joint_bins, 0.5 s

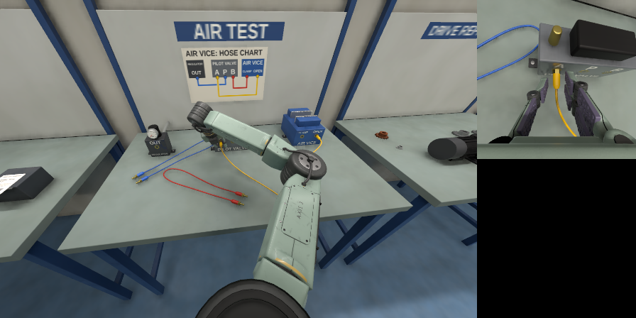R joints 20 91 -78 94 -121 93 48, 844 228 79, 56 -4 -82, 29 -92 24, 30. Torso joints 593. Base. Head 11 40. Camera 239 17 512, 75 15 -64, 20 -98 0

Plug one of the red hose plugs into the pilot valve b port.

125 137 135 132 135 144 141 63 128 128 128 128 128 128
